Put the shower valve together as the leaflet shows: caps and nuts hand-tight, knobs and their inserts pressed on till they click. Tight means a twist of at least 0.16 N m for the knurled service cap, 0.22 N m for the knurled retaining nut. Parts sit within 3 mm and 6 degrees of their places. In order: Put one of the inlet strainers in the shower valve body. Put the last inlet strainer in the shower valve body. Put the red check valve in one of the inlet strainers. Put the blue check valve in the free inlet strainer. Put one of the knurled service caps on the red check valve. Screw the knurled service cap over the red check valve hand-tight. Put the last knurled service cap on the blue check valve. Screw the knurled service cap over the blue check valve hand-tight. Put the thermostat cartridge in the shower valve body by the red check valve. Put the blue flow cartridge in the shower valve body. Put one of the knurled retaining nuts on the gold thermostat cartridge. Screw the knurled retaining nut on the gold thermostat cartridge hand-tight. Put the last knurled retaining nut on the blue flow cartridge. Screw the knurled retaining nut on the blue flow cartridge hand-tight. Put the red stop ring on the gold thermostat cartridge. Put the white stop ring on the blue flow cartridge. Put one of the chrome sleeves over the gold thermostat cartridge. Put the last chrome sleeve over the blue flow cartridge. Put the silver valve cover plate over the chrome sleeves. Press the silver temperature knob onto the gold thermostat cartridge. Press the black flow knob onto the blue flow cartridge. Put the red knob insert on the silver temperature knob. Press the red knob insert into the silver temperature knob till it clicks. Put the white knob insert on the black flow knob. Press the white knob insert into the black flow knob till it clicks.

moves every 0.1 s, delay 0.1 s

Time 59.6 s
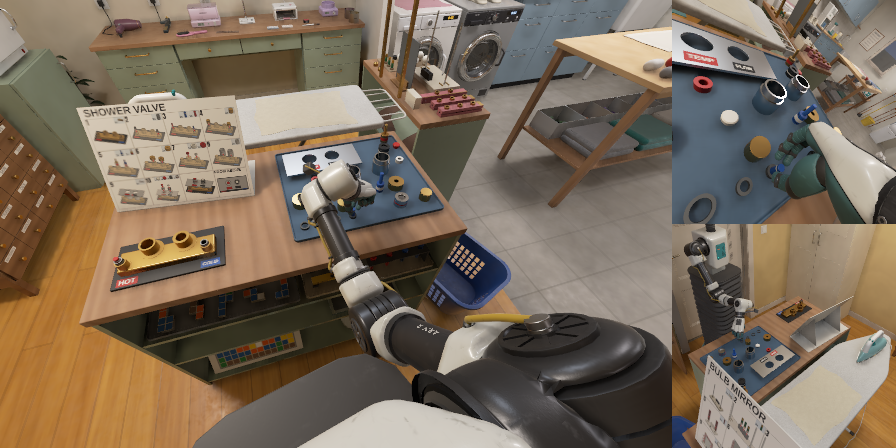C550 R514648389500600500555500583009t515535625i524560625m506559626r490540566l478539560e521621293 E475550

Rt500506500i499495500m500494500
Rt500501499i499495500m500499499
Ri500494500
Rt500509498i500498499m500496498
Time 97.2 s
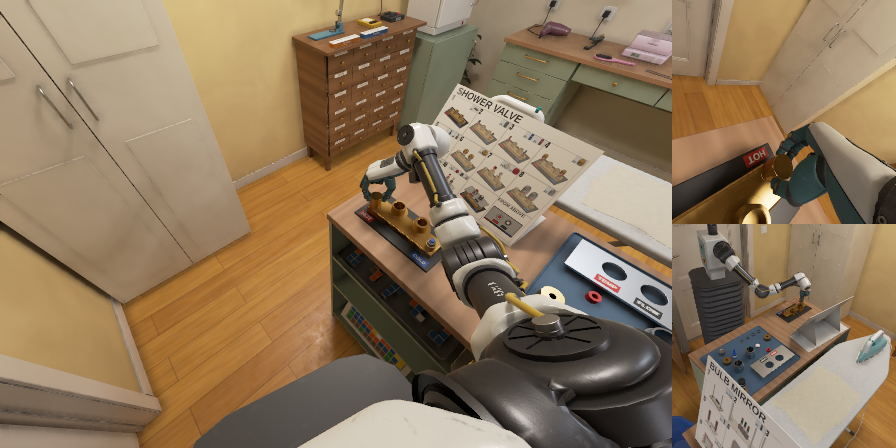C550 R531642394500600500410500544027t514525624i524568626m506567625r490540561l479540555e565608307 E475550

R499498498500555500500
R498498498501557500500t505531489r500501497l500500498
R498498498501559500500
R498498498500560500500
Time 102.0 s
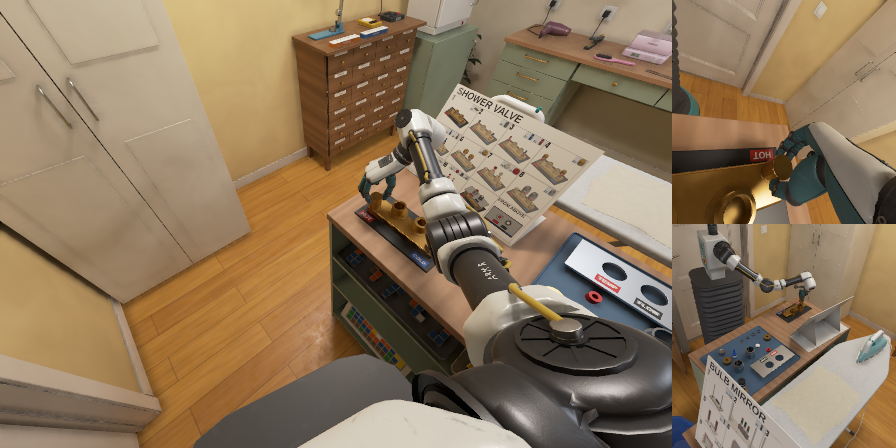C550 R531642394500600500401500490030t515523625i524568626m506567626r490540566l479539560e554596321 E475550

Rt502526492i498488496m500490495r500500497l501500497
R500498498500512500500t503531489i498484495m499486495
R500498498500529499500r500500497l501501497
R500498498500542500500t504531489i498483495m499485494r500500497l501500497
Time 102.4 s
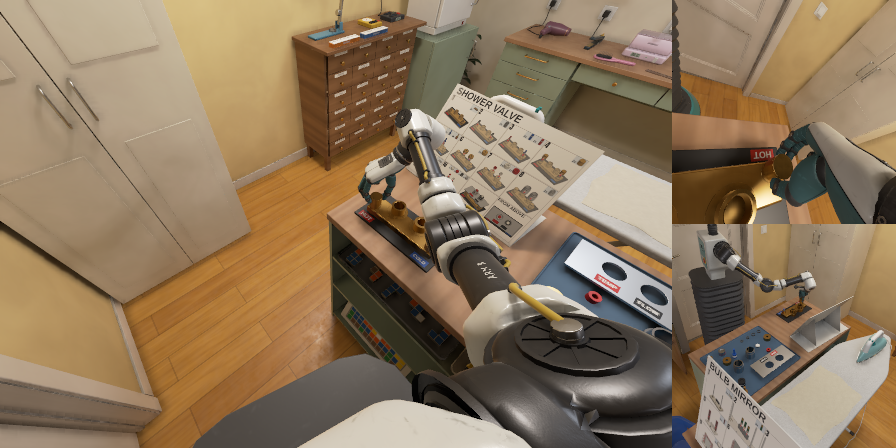C550 R531642394500600500400500500028t515525624i524568625m506567625r490540563l479539557e558600316 E475550

R500498498501548500500
R499498498501553500500t504530489r500500497l500500498
R499498498500554500500
R499498498500555501500r500500497l500500498
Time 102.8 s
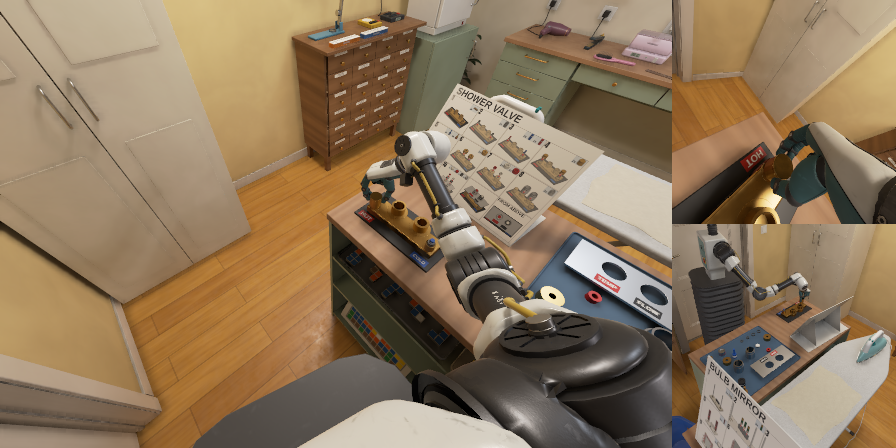C550 R531642394501600500421500561027t514525624i524568625m506567625r491540560l479539554e565611303 E475550

R498498498501556500500
R498498498501559499500t505530489r499501498l500501498
R498498499500560499500
R498498499500561500500
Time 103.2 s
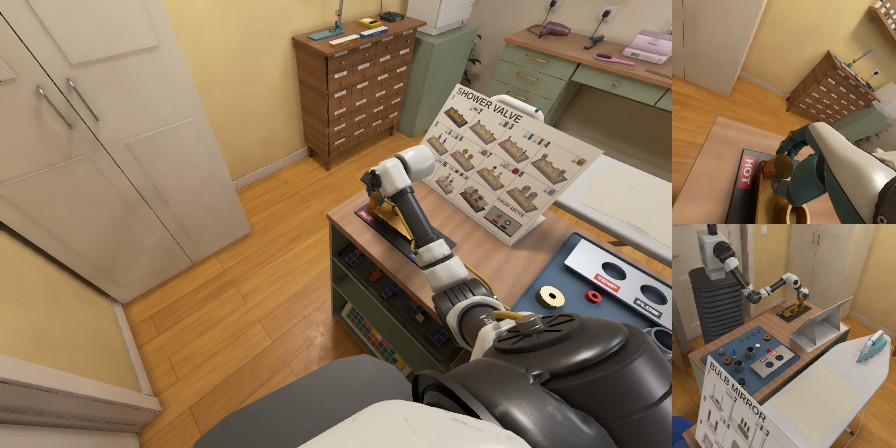C550 R531642394500600500485500599027t514525624i524568625m506567625r490540557l479540552e551620296 E475550

R498498499500560499500i497483495r500501499l500501499
R498498499500560499500
R498498499499561499500
R498499499499560499500r500502499l500501500
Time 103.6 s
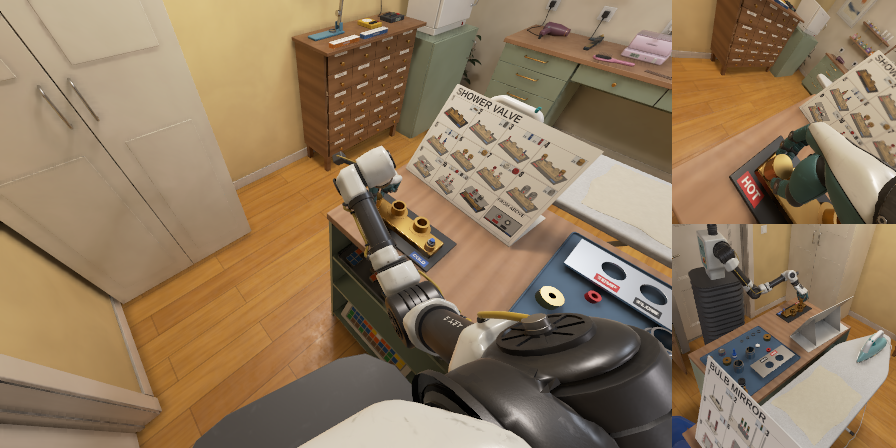C550 R531642394499600501562500579027t514525624i524568625m506567625r490541556l478541551e531618301 E475550

R498498500499560499500
R498498500499559499500
R499498499499552499500
R499498499499542500500
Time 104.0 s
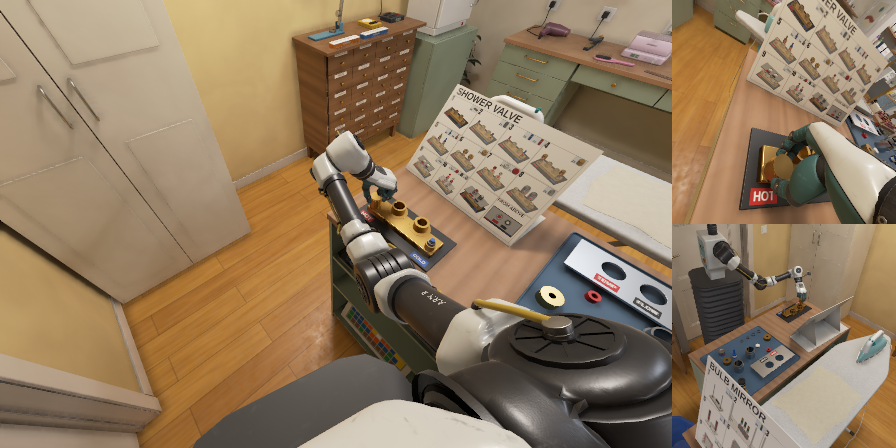C550 R531642394500600501599500510027t513525624i524567625m506567625r490543556l478542551e520603315 E475550

R499498500500535500500
R499498500500532500500
R499498499499522500500t507531489
hold
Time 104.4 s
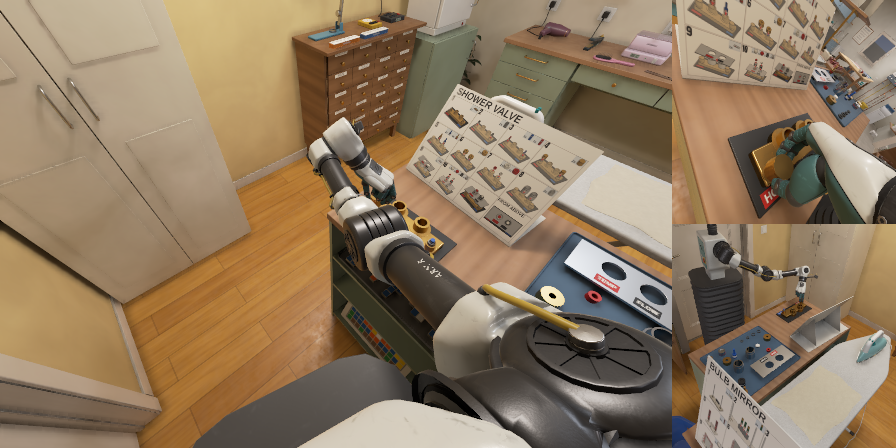C550 R531642394500600501593500464027t513525624i524568625m505567625r490543556l478542551e517588324 E475550

hold
hold
Rt505525492i498486496m500488496
R499498499500499500500t502510498i499494499m500495499
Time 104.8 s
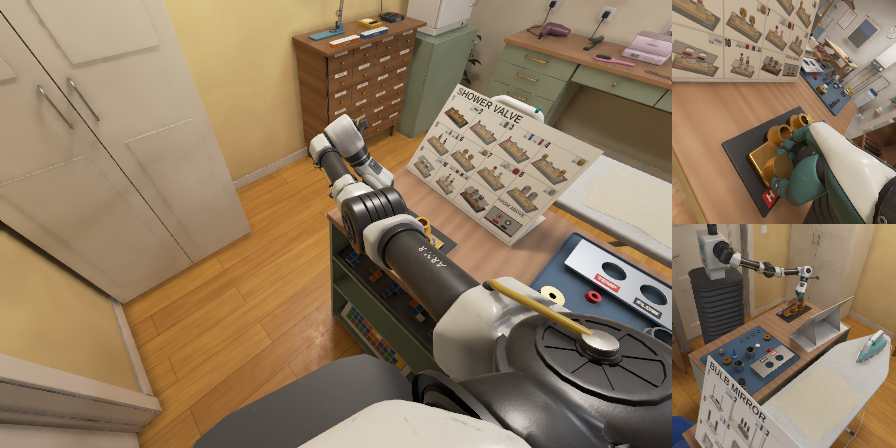C550 R531642394500600500592500460027t514525624i523568625m505567625r490543556l478542551e517586325 E475550

R499498499500498500500t500499500i500501500m500501500
R499498499500496500500t500497500i500503500m500503500
R499498499500486501500t500496500i500505500m500505500
R499498499500474500500t501491500i500509500m500510500r500499502l500500502
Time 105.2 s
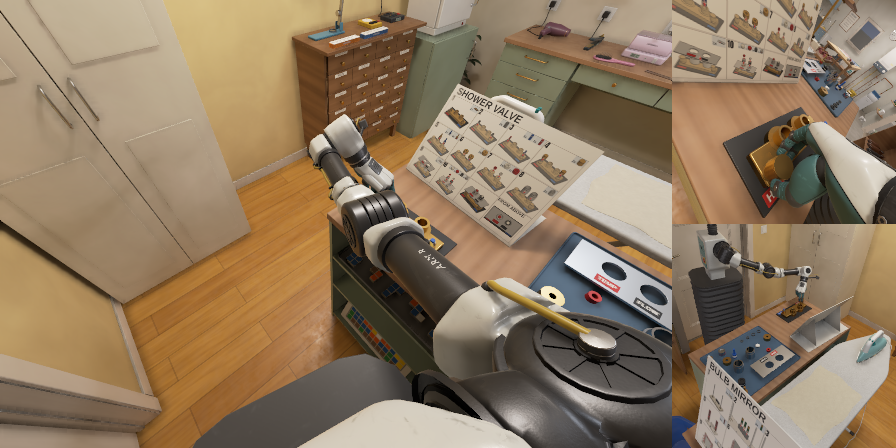C550 R531642394500600500594500467034t514522624i523571626m505571625r490543556l478542551e517590323 E475550

R499498497500467500500t501493500m501510500r500498506l501498505
R499498497500460500500t501496500i500504500m501504500r500498504l501497505
R499498498500452500500r500497504l501498505
R500498498500446499500i500499500r500498504l500500503
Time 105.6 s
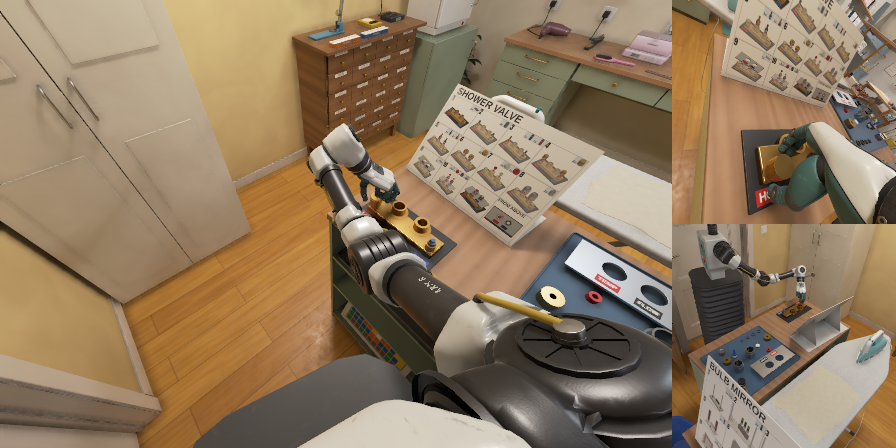C550 R531642394499600500598501520047t515516624i523578626m506578625r490541561l479539556e522607311 E475550

R500498498501444499500t500501500l500500503
R500498498501444500500
R500498499500443500500r500501502
R500498499500444500500
